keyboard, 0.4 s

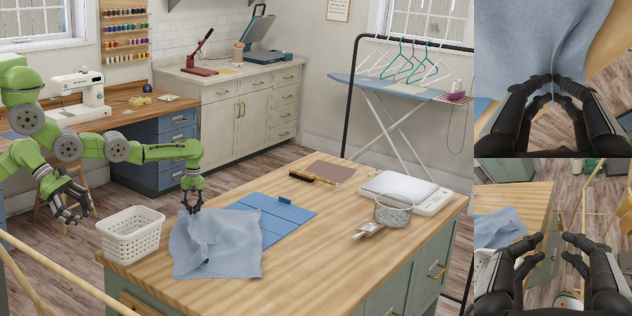R -422 762 1451, 72 64 -28, -46 14 -87, 28, tips 19 -22 146, 18 22 147, -18 22 147, -18 -22 147. L -133 999 1992, 0 100 0, -100 0 -8, 0, tips 18 7 148, 18 -8 148, -18 -7 148, -18 6 148. Camera 1924, 2 36 93, 100 -5 0

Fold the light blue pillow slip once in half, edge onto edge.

L> z25 thumb 0 41 16 index 0 -47 25 middle 0 -51 26 ring 0 52 26
